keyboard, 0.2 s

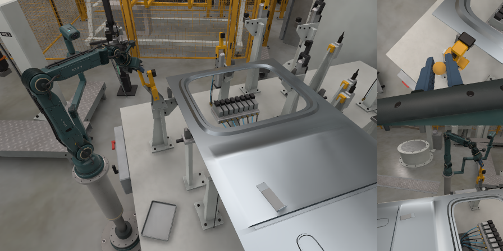R -259 590 1034, 32 74 59, 92 -9 -38, 19. Camera 1237, -1 69 72, 100 1 0

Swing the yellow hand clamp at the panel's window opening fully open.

> a8 f3 s4 k1 l2 x3
